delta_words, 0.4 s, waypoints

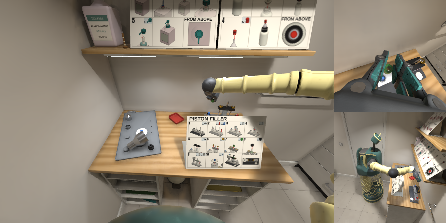R 345 419 721, 47 66 58, 78 1 -63, 20. Base. Camera 642, 0 61 79, 100 0 0

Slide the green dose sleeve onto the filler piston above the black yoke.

R right 97 up 22 near 14 cw 7 tipright 1 close 9 B500500500
